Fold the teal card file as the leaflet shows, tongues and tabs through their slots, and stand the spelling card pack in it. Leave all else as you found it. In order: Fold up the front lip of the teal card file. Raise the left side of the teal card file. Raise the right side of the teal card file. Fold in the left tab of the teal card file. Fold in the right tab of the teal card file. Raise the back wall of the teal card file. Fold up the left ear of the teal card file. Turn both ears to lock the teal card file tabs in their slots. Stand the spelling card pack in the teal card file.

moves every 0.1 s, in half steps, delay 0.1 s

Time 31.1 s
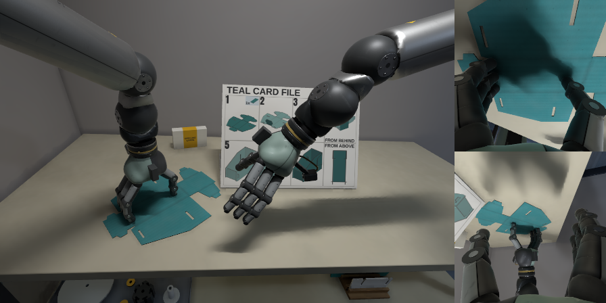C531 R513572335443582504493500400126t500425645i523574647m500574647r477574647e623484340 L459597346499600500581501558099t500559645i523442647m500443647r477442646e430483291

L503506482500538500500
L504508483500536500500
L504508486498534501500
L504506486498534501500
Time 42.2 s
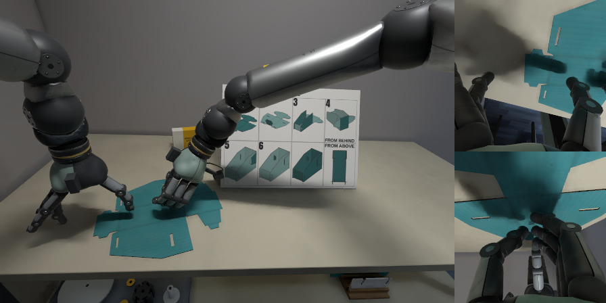C531 R469593345446582481533500406003t500489645i523509647m500509647r477509647e575499342 L434591331500600500595500533108t500565645i523398629m500439647r477398630e411484270

L503506500t500493500m500511500
R504500499 L503506500t500493500m500511500
L503506497t500493500m500511497
R503500497 L503506497t500492500m500511493
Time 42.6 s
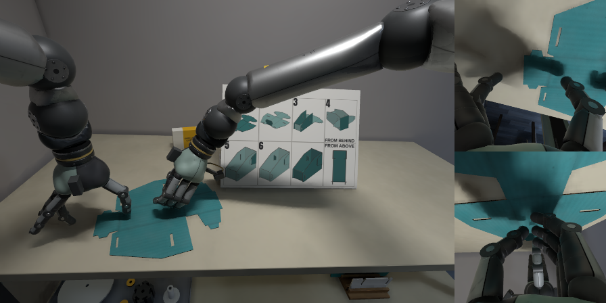C531 R469593346446582481533500406003t500489645i523510647m500510647r477510647e575499342 L434593331500600500595500533089t500557645i523398629m500451647r477398630e411485271

R503500497502498499500 L503506497t500492500m500511489
L504506499t500491498m500510487
R503500500 L504506499t500491495m500510491
L503506500t500491492m500503496
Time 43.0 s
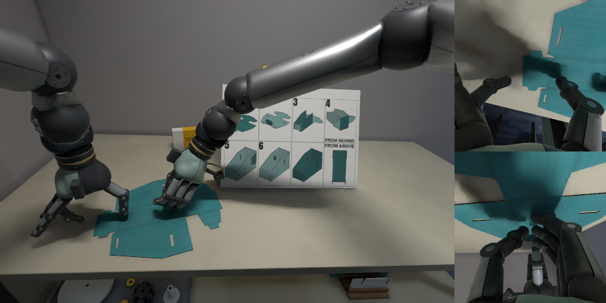C531 R469593346446582481534500406003t500489645i523510647m500510647r477510647e574499342 L435595331500600500595500533065t500549645i523398629m500466635r477398630e411486271

L503504500t500491489m500503498
L504504499t500491488m500504500
L506504498t500490491m500504500
L504502499t500493497m500501500
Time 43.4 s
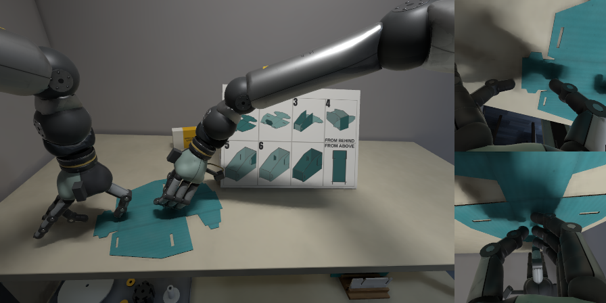C531 R469594346447582481534500406003t500489645i523510647m500510647r477510647e574499342 L435596331500600500594500533047t500536634i523398629m500472631r477398630e412487272

R504498499 L504500499t500499503i500502502m500507497r500502501
L504500499t500505503i500499500m500501500r500500499
Lt500502499r500499499
R502498499 Lt500498497m500497501
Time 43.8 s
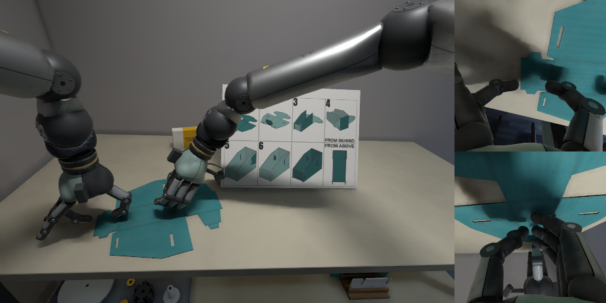C531 R469594346447582481534500406003t500489645i523510647m500510647r477510647e575499342 L435597331500600500595500533039t500533632i523397629m500476630r477399630e412487272

hold
R502500499 Lm500499500
R502506499 Lt500497499m500502499
R503510497 Lt500497500m500500501
R504514499 Lm500499500
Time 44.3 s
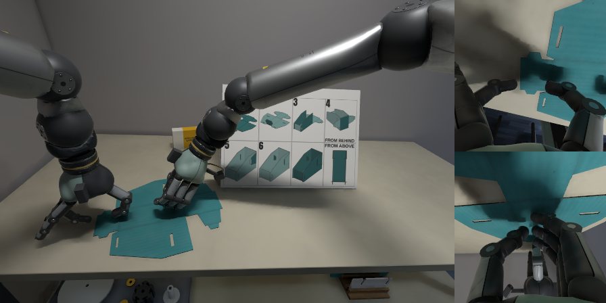C531 R469594346446582481534500406003t500489645i523509646m500510647r477510647e574499342 L435597331500600500595500533037t500530629i523398630m500475630r477397629e412487272

R503512500 Lm500499500
Ri500501502
hold
hold
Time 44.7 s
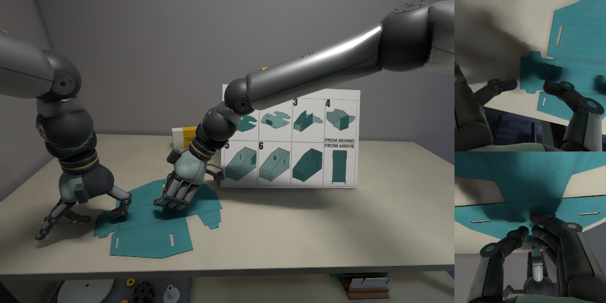C531 R469594346447582480534500406003t500489645i523508645m500510647r477510647e574499342 L435597331500600500595500533036t500528629i523398630m500474630r477397629e412487272

Ri500502503
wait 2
L500502500
L498508501500500497500
L497512500
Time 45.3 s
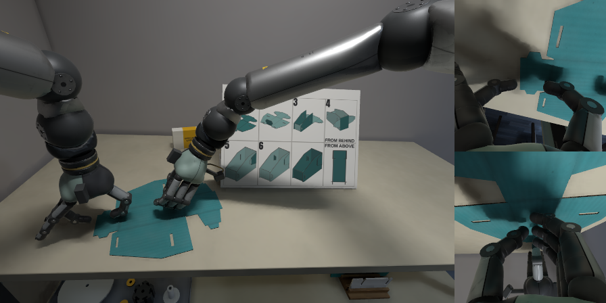C531 R469594346447582481534500406003t500489645i523508646m500510647r477510647e574499342 L435598331500600500595500533036t500528629i523398630m500474630r477397629e412488272

R503512500i500503503 L497512500502500499500
R503510500 L500506500502500499500
hold
hold
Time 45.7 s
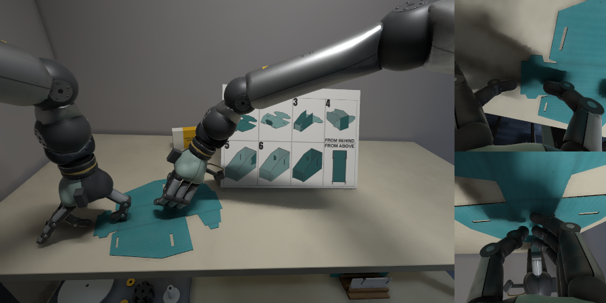C531 R469594346447582481534500406003t500489645i523509647m500510647r477510647e574499342 L435600331502600500594498533036t500528629i523398630m500474630r477397629e411489272

Ri500504502
hold
L500498500
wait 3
L501500502
Ri500504502 L501502502
L500504500
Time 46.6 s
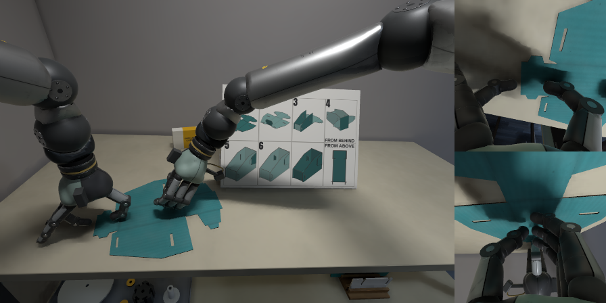C531 R469594346447582481534500406003t500489645i523509647m500510647r477510647e574499342 L435600332502600500594498533036t500528629i523398630m500474630r477397629e411489272

hold
hold
L503500500
L503502500
L502502499
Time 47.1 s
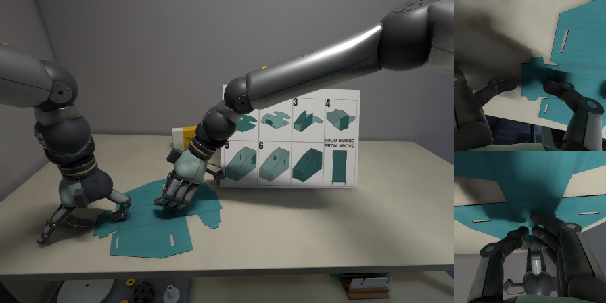C531 R469594346447582481534500406003t500489645i523509646m500510647r477510647e574499342 L435601332502600500594498533036t500528629i523398630m500474630r477397629e412490272

hold
L502502499
Ri500504503
hold
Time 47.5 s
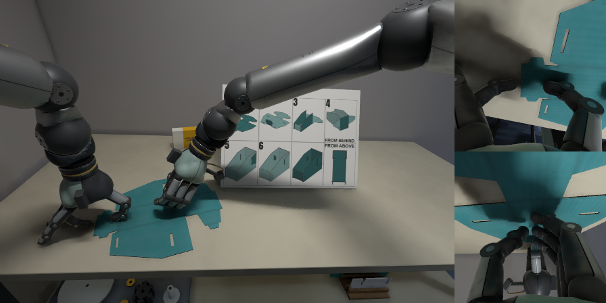C531 R469594346447582481534500406003t500489645i523509646m500510647r477510647e574499342 L435601332502600500594498533036t500528629i523398630m500474630r477397629e412490272

hold
L500502500
hold
Ri500505502 L502498499i500501501
hold
Li500499499
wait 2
Ri500505503
hold
L500500500
hold
L502502499
hold
Li500498498
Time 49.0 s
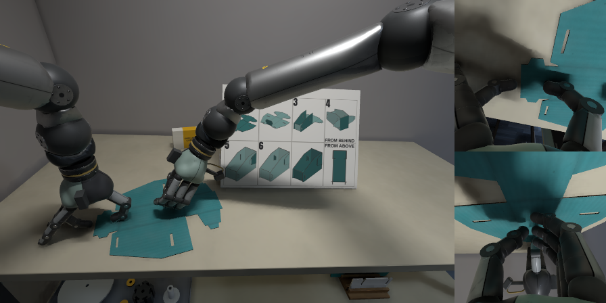C531 R469594346447582481534500406003t500489645i523509647m500510647r477510647e574499342 L435602332502600501594498533036t500527628i523398630m500474630r477397629e412490272

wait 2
Li500497497
L502502499
L502504499t500501501
Li500497497
hold
L503504500t500501502i500497497
Li500497497
L506504500i500498498
L506504500t500502502i500499499
L506502500
L506504500m500500501
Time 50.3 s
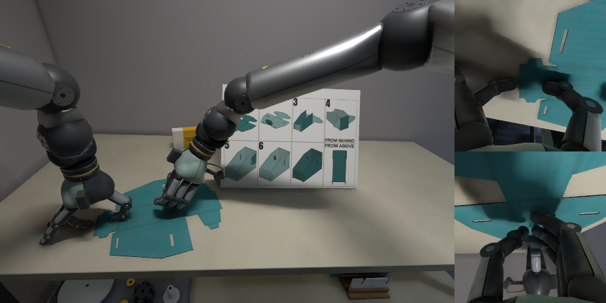C531 R469594346447582481534500406003t500489645i523509646m500510647r477510647e574499342 L435602332502600501594498533034t500526628i523397629m500474630r477397629e412490273

L507504502t500504503i500499499
L507502502
Ri500506503 L508504501
Lt500505502i500499499
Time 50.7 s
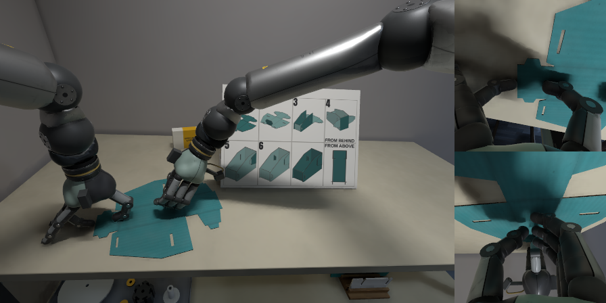C531 R469594346447582481534500406003t500489645i523509647m500510647r477510647e574499342 L436601333502600501594498533035t500526629i523398629m500474631r477397629e412490273

L506504500
L506504500
Li500499499m500501500
L504502499
hold
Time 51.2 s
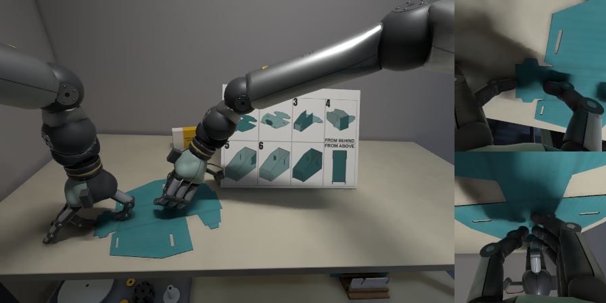C531 R469594346447582481534500406003t500489645i523509647m500510647r477510647e574499342 L436601333502600501594498533037t500528629i523398630m500473631r477397629e412490273

L504504499t500504502
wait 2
L504500499
L506500498m500502499
L506500498m500502499
L504498499t500502502
L503496500m500503499
L503494500t500501501
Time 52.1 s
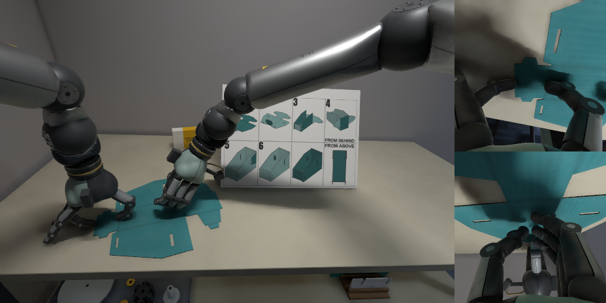C531 R469594346447582481534500406003t500489645i523509647m500510647r477510647e574499342 L437601333502600500594498533039t500530630i523398630m500473631r477397629e412490273

L503492500
L504490499t500498499m500504499
L504490499t500497498m500504498
L503490500
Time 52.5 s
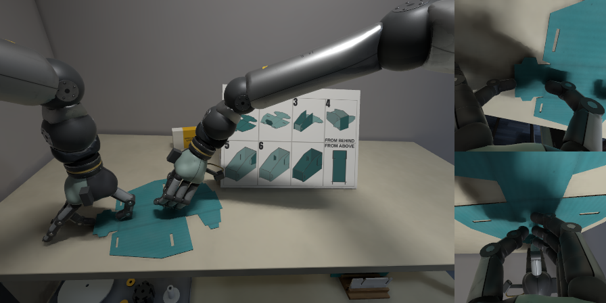C531 R469594346447582481534500406003t500489645i523509647m500510647r477510647e574499342 L437600333502600500594498533040t500530631i523398630m500473631r477397629e412489273

L504490502
L504492502m500504499
L504492502
L506492500m500505499
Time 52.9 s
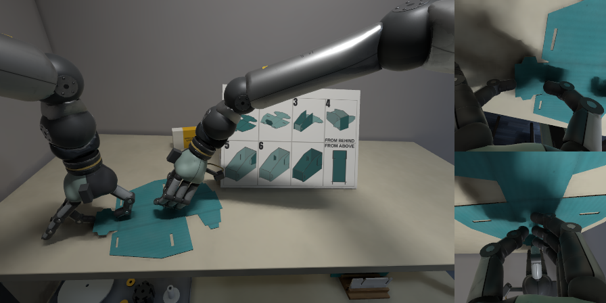C531 R469594346447582481534500406003t500489645i523509647m500510647r477510647e574499342 L437598333502600500594498533037t500528629i523398630m500473631r477397629e412489273

hold
L503496500m500505498
hold
Lm500506498
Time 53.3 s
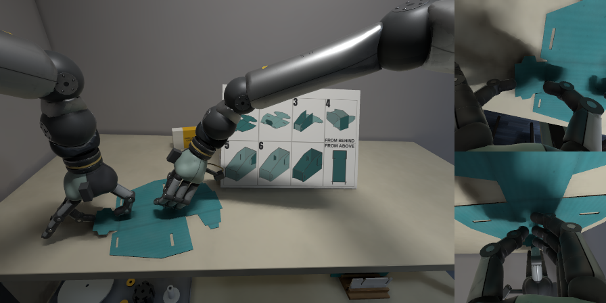C531 R469594346447582481534500406003t500489645i523509647m500510647r477510647e574499342 L437597333502600500594498533037t500528629i523398630m500473631r477397629e412488273

hold
hold
L506496500
L507494502
L507492502
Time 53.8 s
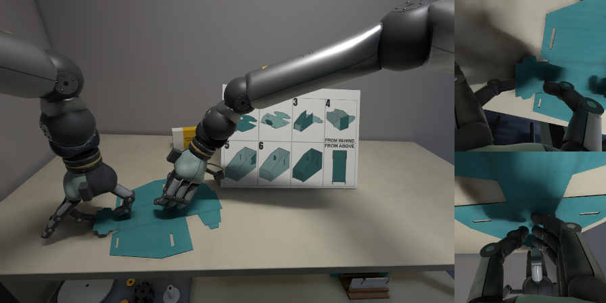C531 R469594346447582481534500406003t500489645i523509647m500510647r477510647e574499342 L437597333502600500594498533036t500528629i523398630m500473631r477397629e412488273

L507490502
L508488504
L510488502
L510490502
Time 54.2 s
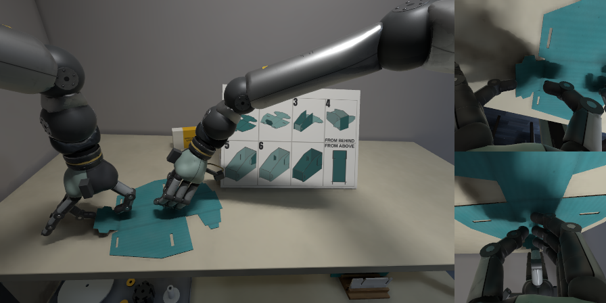C531 R469594346447582481534500406003t500489645i523509647m500510647r477510647e574499342 L438595333502600500594498533036t500528629i523398630m500474631r477397629e412487273

L511490501m500505498
L513490503
L513490503
L514492504
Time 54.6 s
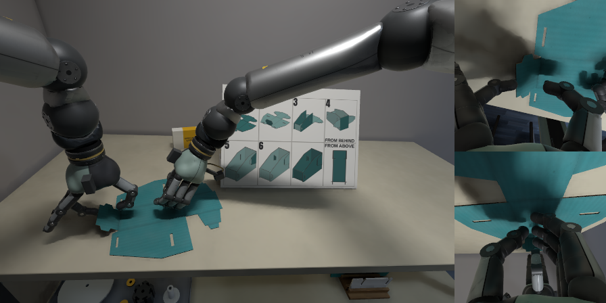C531 R469594346447582481534500406003t500489645i523509647m500510647r477510647e574499342 L439593334502600500594498533035t500527629i523398630m500475630r477397629e413486273

L514492504
L514494504
L514494504m500503500
L511496504m500502501
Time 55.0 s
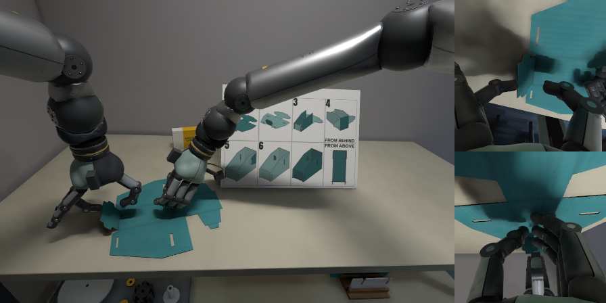C531 R469594346447582481534500406003t500489645i523509647m500510647r477510647e574499342 L442591334502600500594498533034t500527629i523398630m500476629r477397629e414485274

L510498502
L508498501m500501502
L507500502m500500502
L506502500m500500502
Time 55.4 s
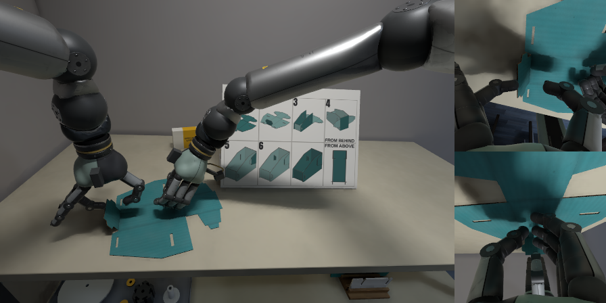C531 R469594346447582481534500406003t500489645i523509647m500510647r477510647e574499342 L443590335502600500594498533034t500527629i523398630m500476629r477397629e414485275

Lm500500502
Lm500500502
Lm500499502
hold
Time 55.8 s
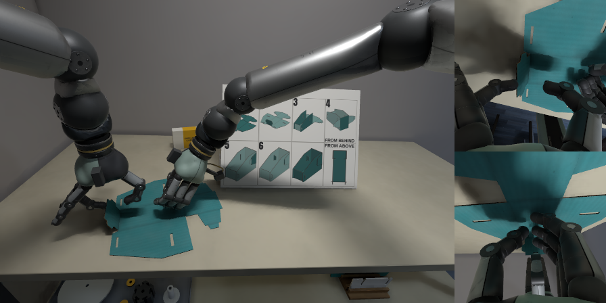C531 R469594346447582481534500406003t500489645i523509647m500510647r477510647e574499342 L443590335502600500594498533035t500527629i523398630m500475630r477397629e414485275

hold
hold
hold
hold
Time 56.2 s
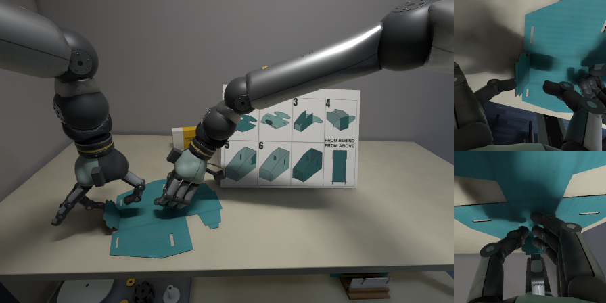C531 R469594346447582481534500406003t500489645i523509647m500510647r477510647e574499342 L443590335502600500594498533037t500527629i523398630m500473631r477397629e414485275

L506502500
L507500502
L510500502m500502501
L513500503
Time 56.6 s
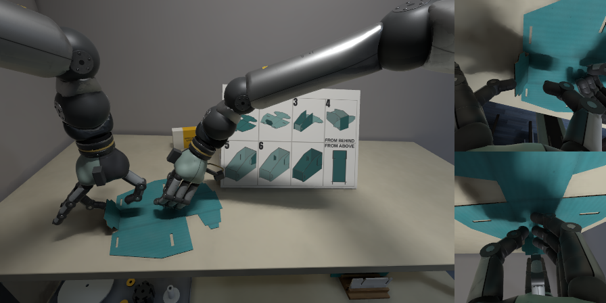C531 R469594346447582481534500406003t500489645i523509647m500510647r477510647e574499342 L444590335502600500594498533037t500527629i523398630m500473631r477397629e415485275

L514498504
L514500504m500503500
L514502504
L514502504
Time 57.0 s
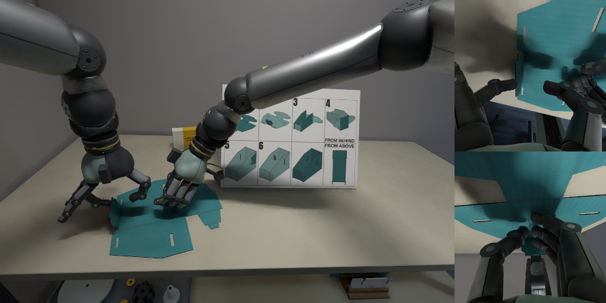C531 R469594346447582481534500406003t500489645i523509647m500510647r477510647e574499342 L447589336502600500594498533035t500528629i523398630m500475630r477397629e416484277

L514502504
L514504504m500500501
L514504504m500499501
L513504503m500498501
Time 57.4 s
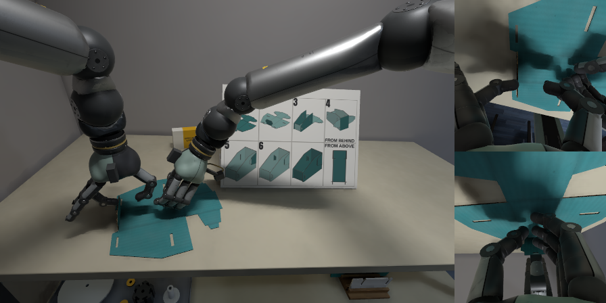C531 R469594346447582481534500406003t500489645i523509647m500510647r477510647e574499342 L450589337502600500594498533033t500528629i523398630m500477630r477397629e417485279

L511502501m500497501
L508502501
L506502500m500497501
L504500502m500497502
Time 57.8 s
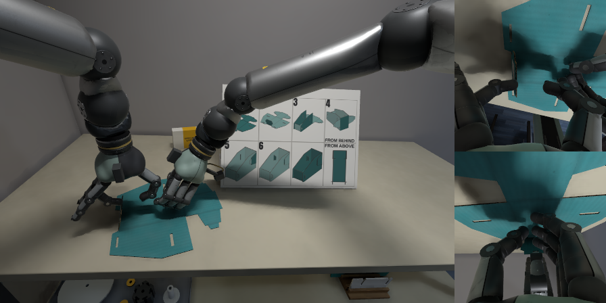C531 R469594346447582481534500406003t500489645i523509647m500510647r477510647e574499342 L451590338502600500595498533035t500527629i523398630m500475630r477397629e418485280

L503500500
hold
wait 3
L499500498
L496500498
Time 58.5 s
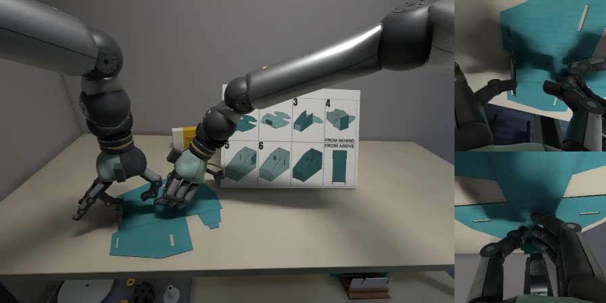C531 R469594346447582481534500406003t500489645i523509647m500510647r477510647e574499342 L452589338502600500595498533036t500527629i523398630m500474631r477397629e418485280

L495498497
L492498496
L489500496
L488500495
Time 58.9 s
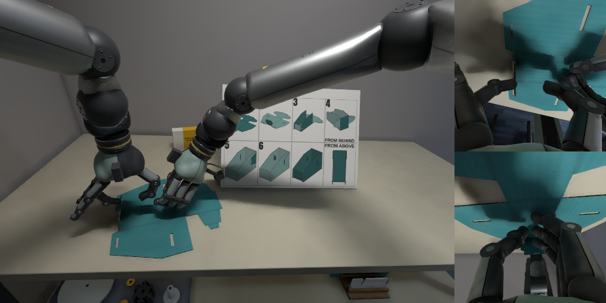C531 R469594346447582481534500406003t500489645i523509647m500510647r477510647e574499342 L451589337502600500595498533036t500527629i523398630m500474631r477397629e417485279

L486500493
L485502494
L485502494
L488502495m500499501
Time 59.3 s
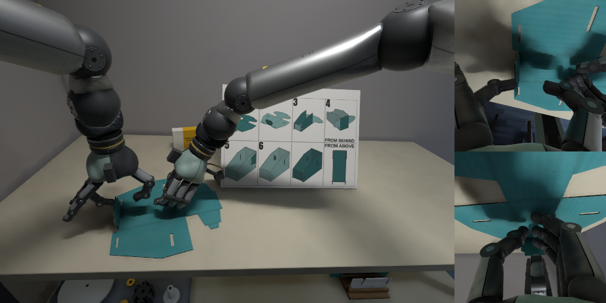C531 R469594346447582481534500406003t500489645i523509647m500510647r477510647e574499342 L447589336502600500594498533036t500527629i523398630m500474631r477397629e415485277

L491502495
L495502497
L497502497
hold
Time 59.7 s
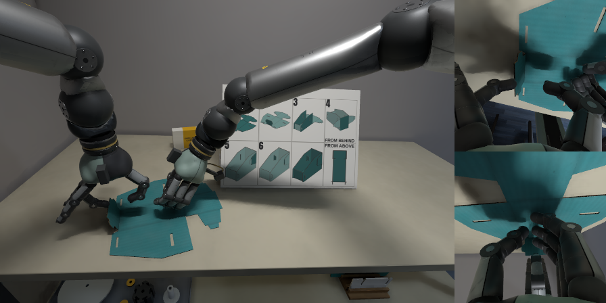C531 R469594346447582481534500406003t500489645i523509647m500510647r477510647e574499342 L445589336502600500594498533037t500528629i523398630m500473631r477397629e415485276

hold
Lm500501500
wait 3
L500498500
hold
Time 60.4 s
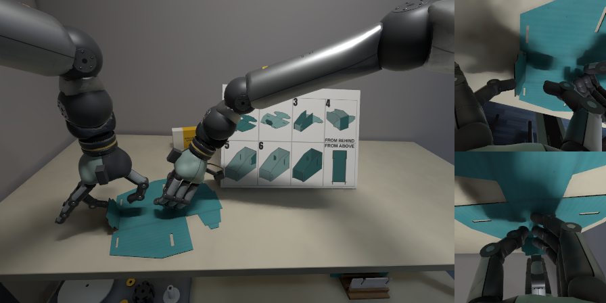C531 R469594346447582481534500406003t500489645i523509647m500510647r477510647e574499342 L445589335502600500595498533037t500528629i523398630m500473631r477397629e415485276

L497498500m500501499
L496500498
L493500498
hold
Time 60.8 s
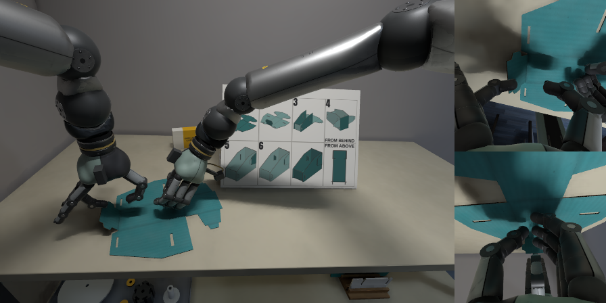C531 R469594346447582481534500406003t500489645i523509647m500510647r477510647e574499342 L444589335502600500595498533036t500528629i523398630m500474630r477397629e414485275

L500500500
hold
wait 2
L500496497500494500500
L496496495500488500500
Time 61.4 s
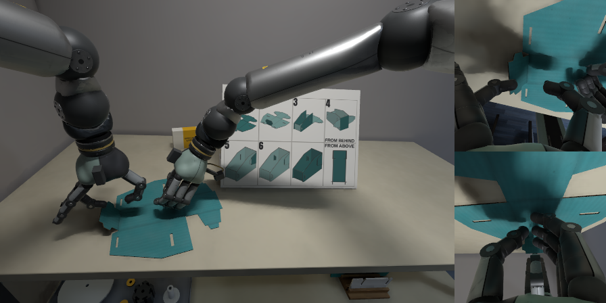C531 R469594346447582481534500406003t500489645i523509647m500510647r477510647e574499342 L444589335502600500594498533036t500528629i523398630m500474630r477397629e414485275

L492494494501482502500
L491492492500474503500
L489488491498470501500
L488488489498468501500e496494493
